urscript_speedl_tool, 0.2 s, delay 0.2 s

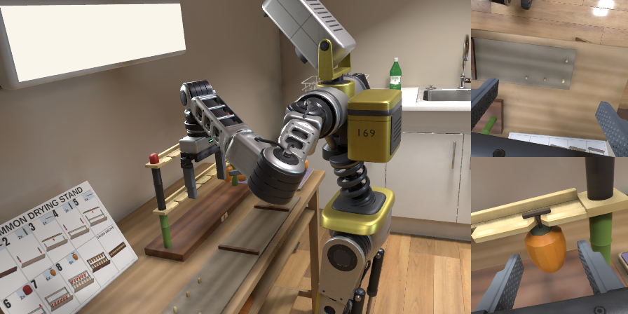R -53 582 1597, -88 24 41, 42 0 91, 62. L -99 358 907, 0 100 0, -51 0 -86, 110. Base. Camera 1489, -3 31 95, 100 9 0

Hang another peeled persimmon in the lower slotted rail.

speedl(in_tool([0.025, 0.206, -0.137, -0.42, -0.01, 0.10]), a=5) # right
rq_move(112) # right
speedl(in_tool([0.000, 0.000, 0.000, 0.00, 0.00, 0.00]), a=5) # left
rq_move(0) # left
set_base([0.000, 0.000, 0.00])
